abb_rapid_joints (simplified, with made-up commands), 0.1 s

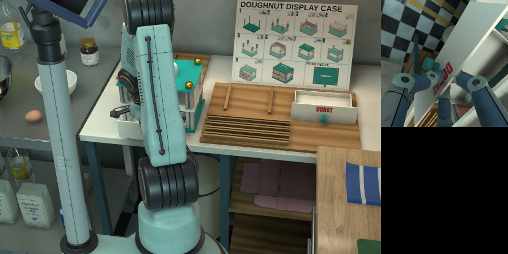R joints -25 16 127 -37 17 61, 398 158 72, 29 -1 -96, 96 -3 29, 0, tips 0 -8 143, 3 2 145, -4 2 145. Torso joints 280. Base. Camera -861 -224 1088, 77 15 -61, 17 -98 -3
MoveAbsJ [-25.1,16.2,127.5,-36.9,17.5,60.6], v10, fine, tool0;
g_MoveTo 0.0;
Set_thumb [0.0,-7.6,143.3];
Set_index [3.4,2.0,145.2];
Set_middle [-3.8,1.9,145.0];
Set_torso [280.0];
Set_base [0.0,0.0,0.0];

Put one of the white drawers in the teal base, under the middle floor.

MoveAbsJ [-24.7,16.4,126.9,-37.0,17.2,59.8], v40, fine, tool0;
g_MoveTo 42.6;
Set_thumb [0.0,17.4,125.3];
Set_index [-30.6,-17.1,109.2];
Set_middle [29.8,-17.3,109.0];
